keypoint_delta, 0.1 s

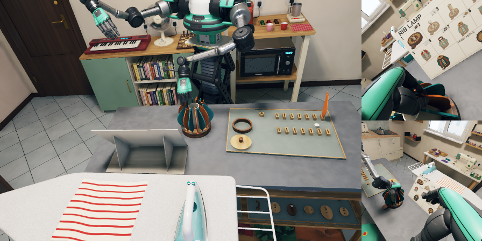R -402 425 1312, 41 90 11, 28 -1 -96, 96, tips 15 -12 123, 21 106 124, 4 106 125, -13 107 122, -28 104 102. L -91 794 1111, -2 100 -4, 8 4 100, 0, tips 15 -39 124, 17 -53 126, 6 -44 66, -10 -42 59, -21 -41 53. Base. Camera 1764, -8 63 77, 99 13 0

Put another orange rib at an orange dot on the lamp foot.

R500500500t500500500i500500500m500500500r500500500 L500499500500500500500500500t502495499i501506498m500500500r500500500l501500501 B500500500
